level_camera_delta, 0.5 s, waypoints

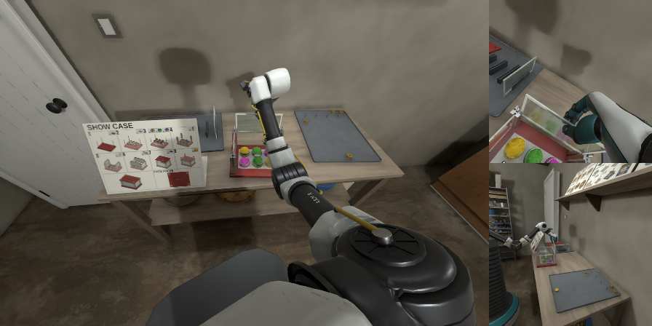R 71 414 642, -9 100 3, -3 -3 100, 0, tips 16 40 125, 24 54 126, 7 53 125, -10 42 58, -22 41 52. Base. Camera 637, 1 76 65, 100 -1 0

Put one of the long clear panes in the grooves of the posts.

R500541500499500499500t499509497i499496499m499495498r500499501l500500500
